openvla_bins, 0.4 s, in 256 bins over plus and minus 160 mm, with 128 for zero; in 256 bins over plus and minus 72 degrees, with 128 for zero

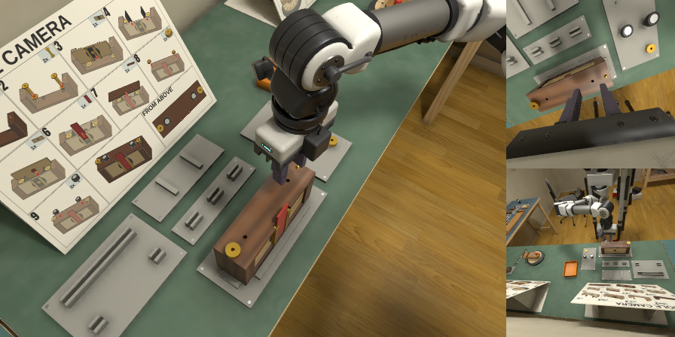R 55 -2 595, -1 54 84, 71 -59 38, 35. Camera 636, 1 -53 -85

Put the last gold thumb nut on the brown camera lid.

145 110 140 128 113 104 83
